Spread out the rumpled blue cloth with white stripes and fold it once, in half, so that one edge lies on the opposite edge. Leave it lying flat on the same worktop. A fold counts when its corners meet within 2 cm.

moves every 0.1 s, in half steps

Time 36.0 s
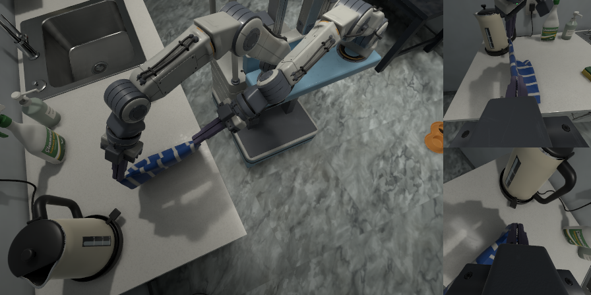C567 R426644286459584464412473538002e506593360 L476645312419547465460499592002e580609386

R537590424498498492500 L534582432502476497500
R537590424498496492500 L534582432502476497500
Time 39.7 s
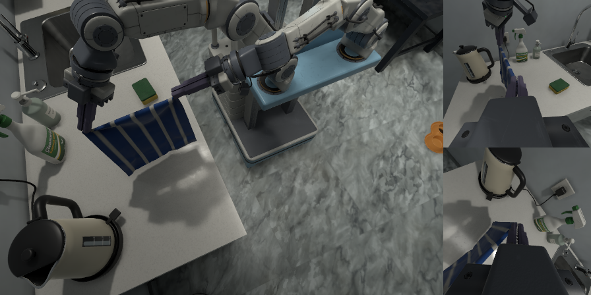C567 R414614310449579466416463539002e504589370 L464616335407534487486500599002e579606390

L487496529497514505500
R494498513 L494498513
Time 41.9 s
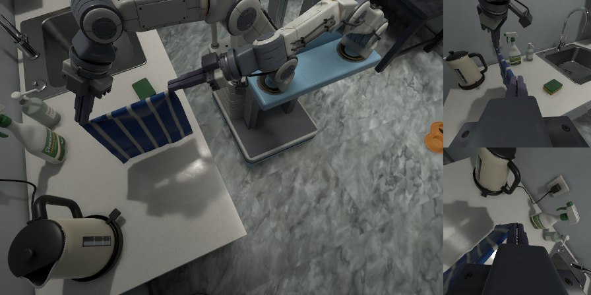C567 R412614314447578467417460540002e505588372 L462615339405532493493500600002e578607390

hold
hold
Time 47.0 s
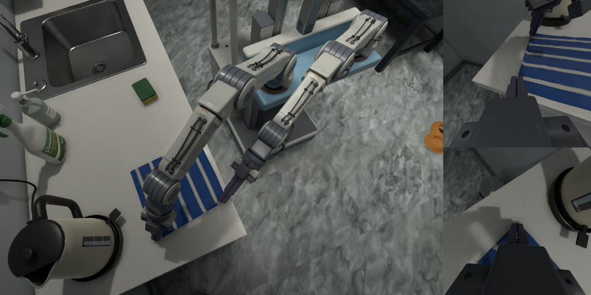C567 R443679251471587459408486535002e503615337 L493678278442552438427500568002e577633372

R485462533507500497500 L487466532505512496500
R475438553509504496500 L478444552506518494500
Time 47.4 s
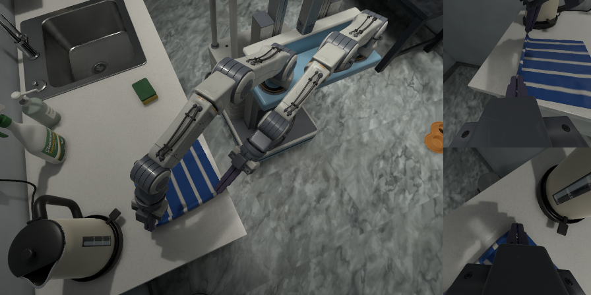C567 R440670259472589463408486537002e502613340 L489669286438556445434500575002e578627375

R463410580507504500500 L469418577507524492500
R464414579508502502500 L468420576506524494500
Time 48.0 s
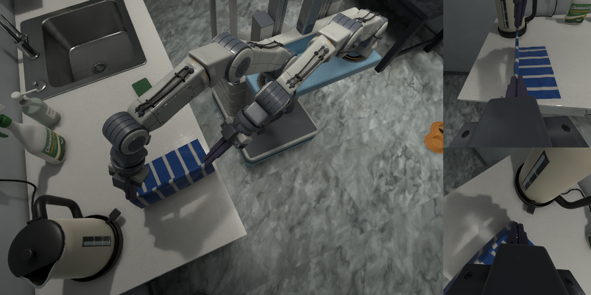C567 R431653277470590468408483536002e501604350 L482653303431560460450500586002e578618380

R461536575518500494500 L465530570505524491500
R458568577521498489500 L462564573507524488500
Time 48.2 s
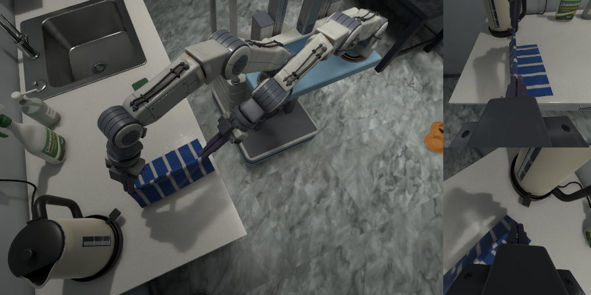C567 R428656283472592473408483536002e499604351 L479656309430562465456500590002e577618381

R457588579523498486500 L462584573507524485500
R459592576521500485500 L465588572505524489500
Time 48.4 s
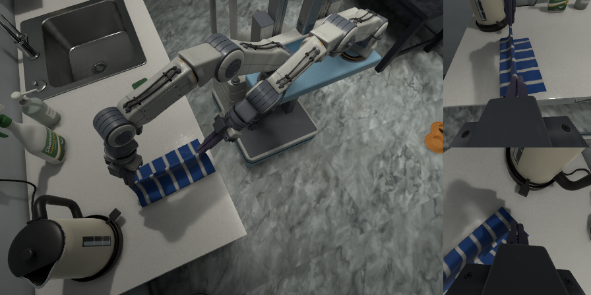C567 R425663290476595478407484534002e496606352 L475663315430565471462500592002e575620382

R465586570518500485500 L469582566502522492500
R475560548512500491500 L479556546502516497500
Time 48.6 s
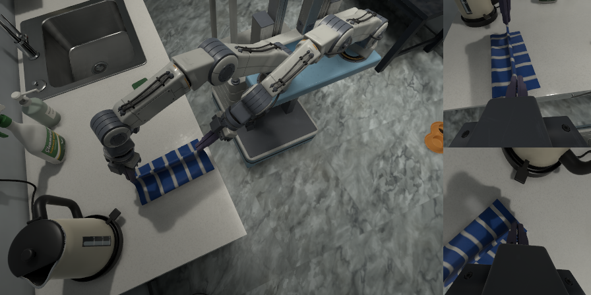C567 R422670295480597483407487533002e492610352 L473670320430567476467500595002e573621383

R486532527
hold
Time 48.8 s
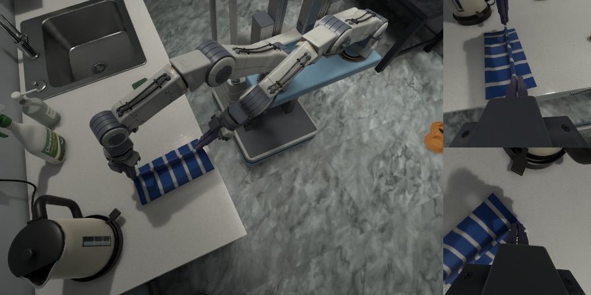C567 R421672297481597485406487533002e490611353 L472672322429567477470500595002e573621383

L501504503
hold
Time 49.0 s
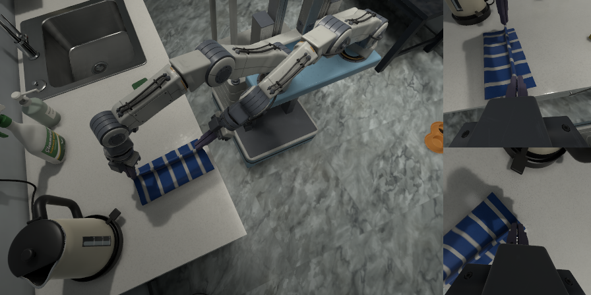C567 R421673297481597485406487533002e490611353 L472672322429567478470500595002e572622383

hold
R500500500
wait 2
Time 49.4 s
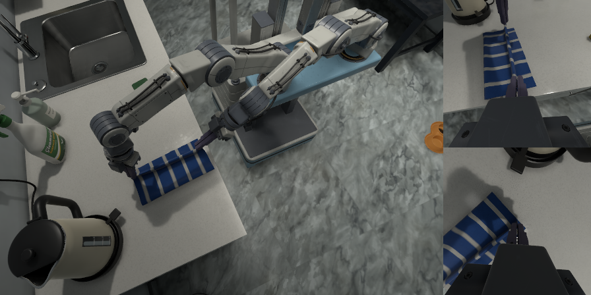C567 R421673297481597485406487533002e490611353 L472672322429567478470500595002e572622383

hold
R493514512 L496514514
R488528523 L489528526
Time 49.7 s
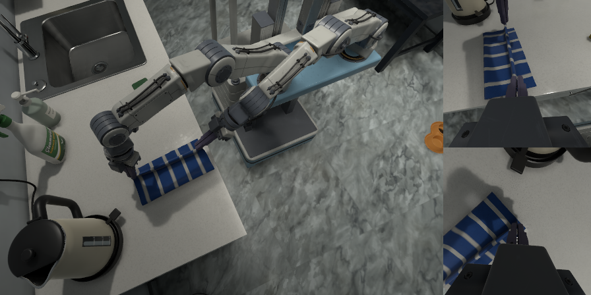C567 R421673298481597485406487533002e490611353 L472673322429567478470500595002e572621384

R484536530 L486536534
R486532527 L487532532
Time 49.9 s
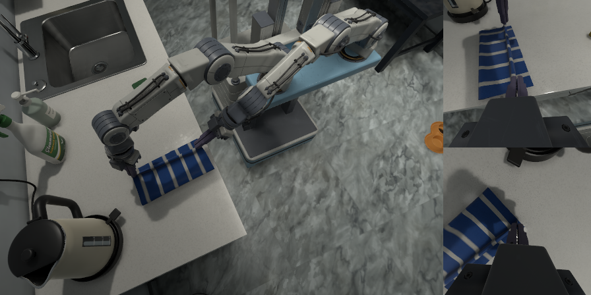C567 R419676300481597485406487533002e490611354 L471676325429567478470500595002e572621385

R490522517 L491520523
hold
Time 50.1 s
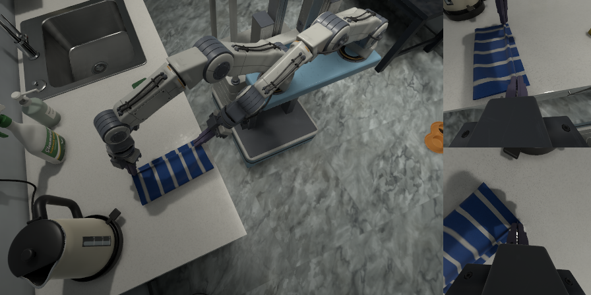C567 R418678302481597485406487533002e489610355 L470678327429567478470500595002e571621386

L500504504
hold
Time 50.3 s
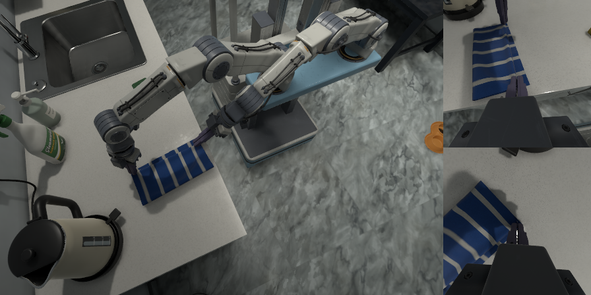C567 R418679302481597485406487533002e489610355 L469678327429567478470500595002e571621386

hold
hold
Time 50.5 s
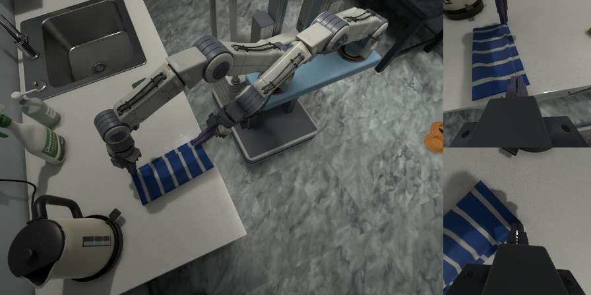C567 R418679302481597485406487533002e489610355 L469678327429567478470500595002e571621386

R497502501500500500512 L501500505500500500512
R493504503 L499502509
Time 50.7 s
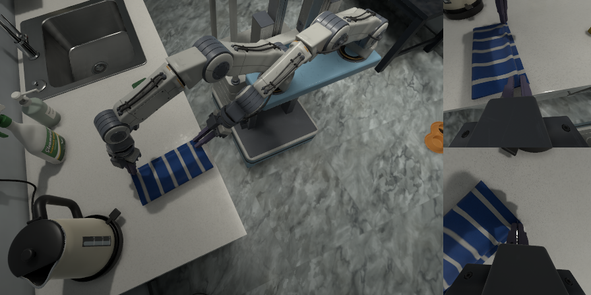C567 R418679302481597485406487533013e489610355 L470679328429567478470500595014e571621386

R485508505 L499504518500504500500
R478510510 L497506524500508500500
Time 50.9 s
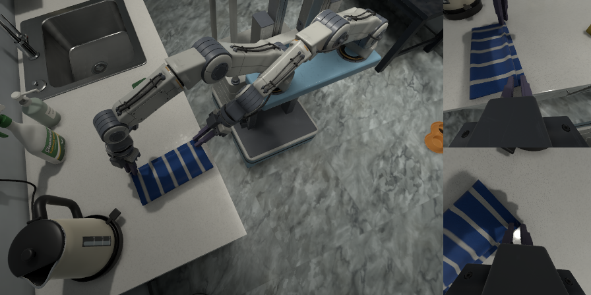C567 R417680303481597485406487533014e488611355 L469679329429567478471500596014e571620387

R470508510 L496506533500510500500
R468502511 L495498535500508500500
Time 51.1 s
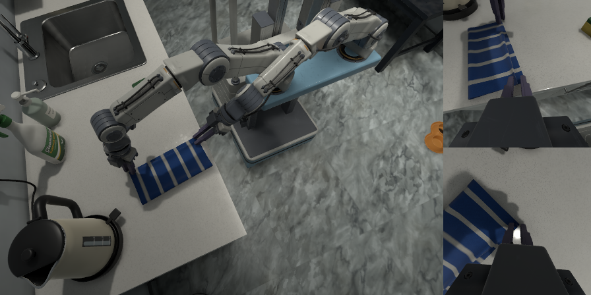C567 R414680304481597485406487533014e487613355 L469679332428567480473500596014e571619387

R476486509 L499480528500502500500
R487466506500500500504 L508458514501496498504
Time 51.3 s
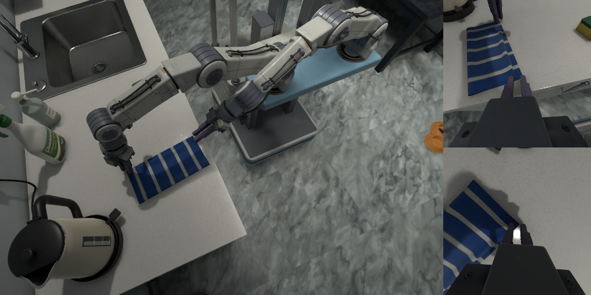C567 R412679304481597485406487533014e485616355 L469678334428567481474500597014e571617388

R501442503 L520436503502490497500
R512424503502500501517 L534418495502488497517
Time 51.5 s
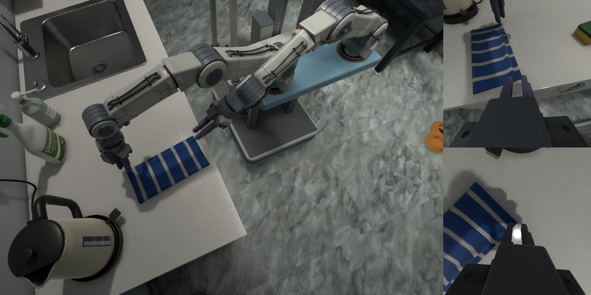C567 R412675305481597485406487533031e485616355 L470673334430568479471500596031e572614390

R525412506 L553410483500486496500
R535404507502502501516 L569408474500486496516
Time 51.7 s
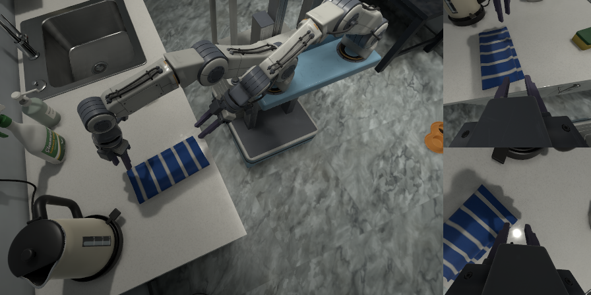C567 R414667305481597485406487533047e486614356 L475665333431568477468500595047e575610391

R543408510 L582416466500486496500
R549414511500502500515 L585426465502486497515
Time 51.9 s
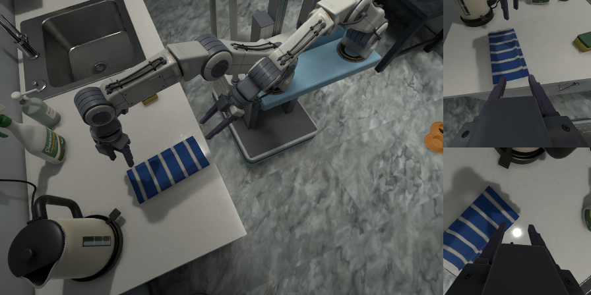C567 R418660306480597486407486534062e489610357 L481658330433569474464500593062e579605392

R548428510 L576440467502486497500
R541442509 L564452471502488497500
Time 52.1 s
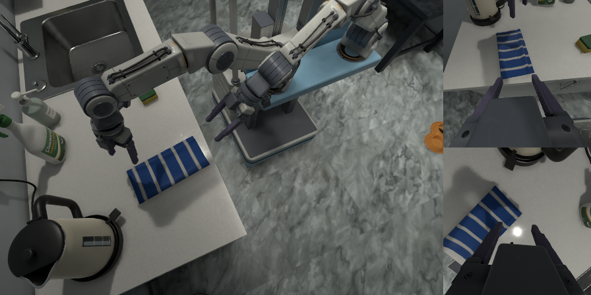C567 R421654307480597486407486534064e492605358 L487653327434570472460500592064e584600393

R527464505 L542470481502490497500
hold
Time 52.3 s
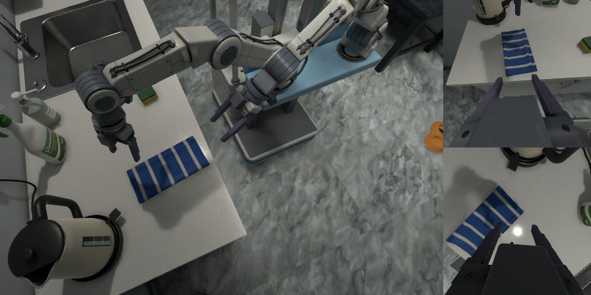C567 R424651307480597486407486534064e494602359 L491651326436571471458500591064e586598393

hold
R502498501
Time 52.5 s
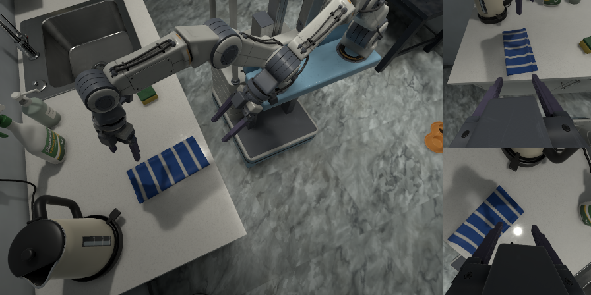C567 R424651307481597486407486534064e495602359 L491651325436571470457500590064e586598393

hold
hold
hold
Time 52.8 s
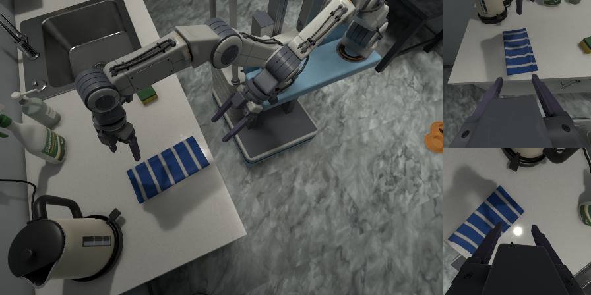C567 R424651307481597486407486534064e495602359 L491651325436571470457500590064e586598393

L482512503499504502490
L462524505498506503480
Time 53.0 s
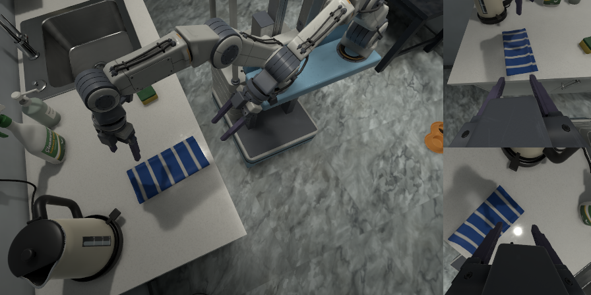C567 R424651307481597486407486534064e495602359 L490651326436571471458500591044e586598393

L438542509498508503500
L425552511498510503490
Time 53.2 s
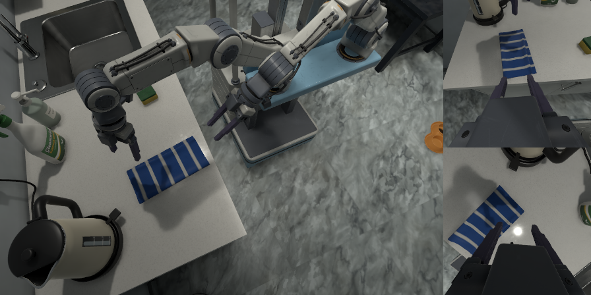C567 R424651307481597486407486534064e495602359 L485655326434570472460500592034e583601392

L416560512498510503500
L413564512497510505494
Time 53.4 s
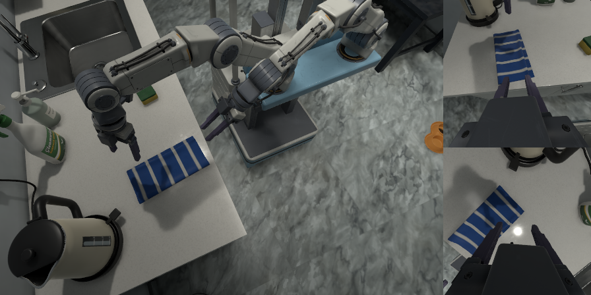C567 R424651307481597486407486534064e495602359 L478660327433569473463500593028e579606391

L413570512497510505500
L419572509497508505500
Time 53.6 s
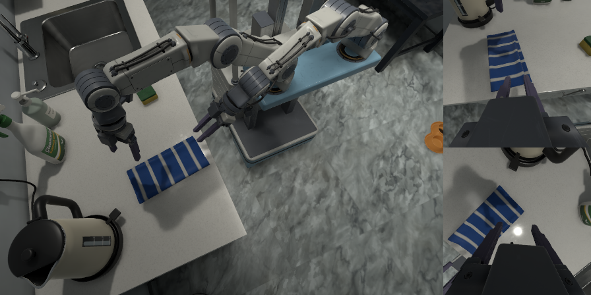C567 R424651307481597486407486534064e495602359 L471665328431568475465500594028e574613389

L433570506500508504500
L450564502500510504500
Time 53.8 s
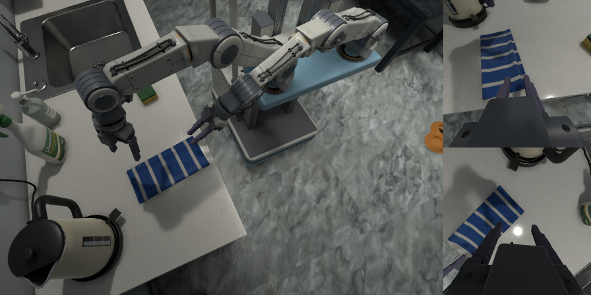C567 R424651307481597486407486534064e495602359 L466671328430567476467500595028e570620388

L466552503499510506500
L476540504497510505500
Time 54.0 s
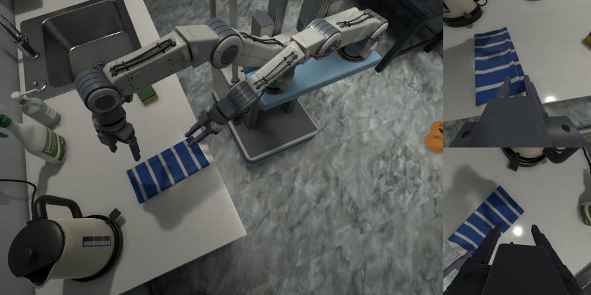C567 R424651307481597486407486534064e495602359 L463676329429566478470500596028e568626386

L487530506
L493524503499504502491
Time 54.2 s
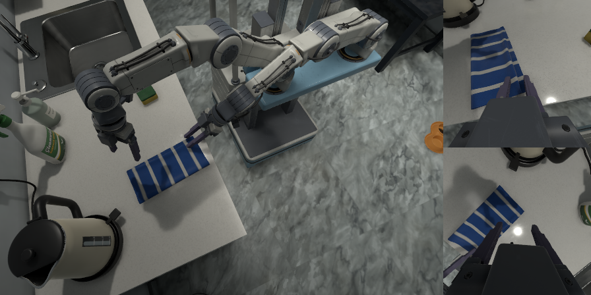C567 R424651307481597486407486534064e495602359 L462678329428566479472501596028e567628386

L497516501
L501508498500500500491
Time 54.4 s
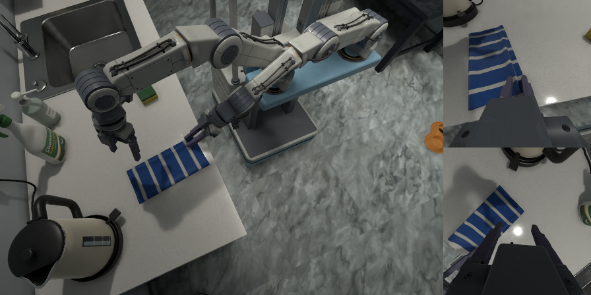C567 R424651307481597486407486534064e495602359 L462679329427565479473500596010e567629386

L502502497
L503500495500500500490
